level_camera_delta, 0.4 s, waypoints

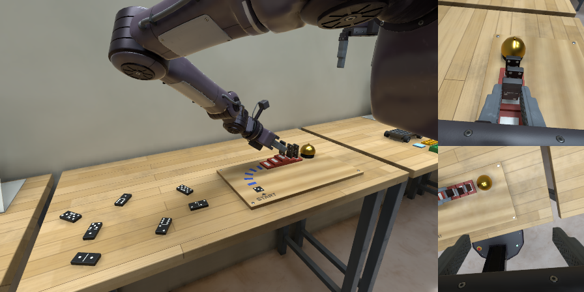R 418 42 740, 0 100 0, 98 0 22, 110. L 200 307 733, 75 57 33, 41 1 -91, 24. Base. Camera 379, -1 38 93, 100 2 0

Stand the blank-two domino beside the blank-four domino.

R500500500 L501509497500500500497 B500500500
